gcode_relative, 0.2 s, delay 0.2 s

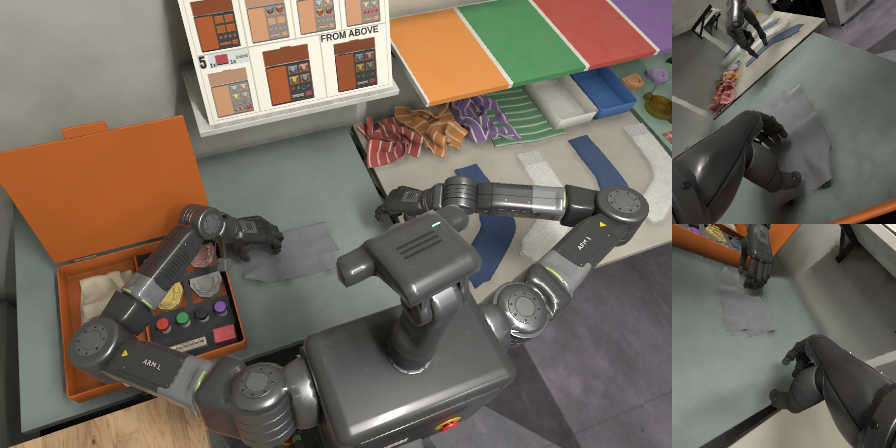R 383 -191 896, 4 4 -100, 73 68 6, 27, tips 15 20 124, 15 80 125, 6 43 74, -9 40 66, -21 39 59. L 434 135 838, 0 -4 -100, -2 100 -4, 56, tips 15 -11 125, 21 -83 125, 4 -82 125, -13 -83 122, -28 -84 109. Base. Camera -114 215 1901, 46 -23 -86, -34 -94 7

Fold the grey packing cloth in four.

T1 G91 G1 X1.7 Y11.0 Z-1.4 A-0.4 B0.3 C0.8 S16.5
T1 M100 (thumb) -0.1 -1.2 0.0
T1 M100 (index) 0.1 1.7 0.1
T2 G91 G1 X-2.8 Y0.8 Z1.2 A0.2 B0.5 C4.7 S56.0
